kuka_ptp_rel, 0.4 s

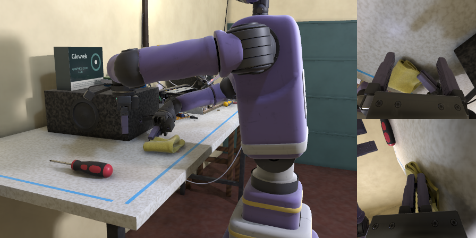R joints 51 41 -66 86 125 -49 4, 375 -18 25, -2 91 -41, 1 -41 -91, 3. L joints 88 22 -84 80 80 -91 -87, 429 52 73, 0 0 -100, 57 -82 0, 64. Torso joints 256. Camera -61 814 298, 38 -90 -22, -92 -39 0

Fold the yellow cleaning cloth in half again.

R: PTP_REL {A1 -0.52, A2 1.19, A3 0.68, A4 1.73, A5 0.34, A6 1.09, A7 0.63}
R: GRIP(3.9)
